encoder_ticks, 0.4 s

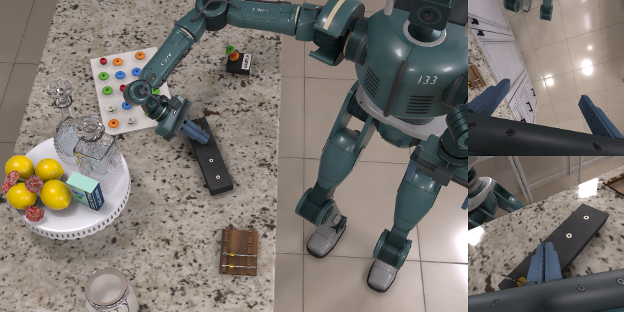R joints 94 71 -108 69 -32 97 -111, 416 -384 57, -22 79 -57, 96 26 0, 2. L joints 135 35 -98 77 -57 115 -133, 434 207 353, 0 0 -100, 0 100 0, 110. Torso joints 376. Base. Camera 1266 259 1526, -48 -31 -83, -55 84 0
3117,2855,823,2838,1685,3150,789,2,3584,2445,934,2922,1402,3359,535,110,376,0,0,2048

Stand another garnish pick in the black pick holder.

3114,2854,823,2836,1685,3149,786,16,3584,2445,934,2922,1402,3359,535,110,376,0,0,2048
